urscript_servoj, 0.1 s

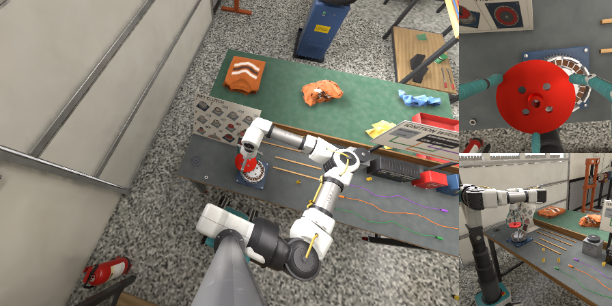R joints 85 17 -93 105 -96 86 26, 376 72 152, 0 1 -100, -46 -89 -1, 121, tips 0 -65 199, 57 34 199, -59 35 199. Torso joints 475. Base. Camera 31 20 1115, 34 15 -93, 41 -91 0
servoj([1.4858, 0.3025, -1.6313, 1.8411, -1.6807, 1.4975, 0.4541])
rq_move(79)
set_thumb([0.000, -0.065, 0.199])
set_index([0.057, 0.034, 0.199])
set_middle([-0.059, 0.035, 0.199])
set_torso([0.475])
set_base([0.000, 0.000, 0.0000])

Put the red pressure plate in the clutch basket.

servoj([1.4948, 0.4303, -1.6310, 1.9414, -1.6724, 1.5089, 0.4607])
rq_move(100)
set_thumb([0.000, -0.038, 0.198])
set_index([0.022, 0.013, 0.197])
set_middle([-0.023, 0.012, 0.197])
set_base([0.000, 0.000, -0.0001])
